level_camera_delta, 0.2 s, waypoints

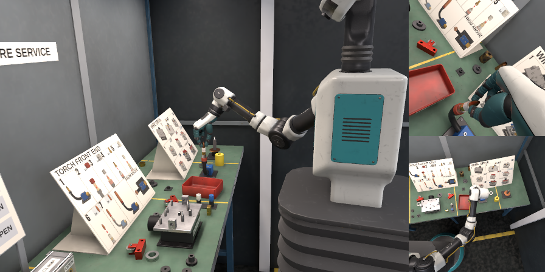R -20 419 1357, 1 100 0, -98 1 -22, 0, tips 14 37 124, 16 58 125, 6 44 71, -10 40 62, -21 40 56. Base. Camera 600, -1 27 96, 100 4 0

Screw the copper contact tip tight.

R499500500500554501500t503514495i503485494m500500497r500500497l500500498 B500500499
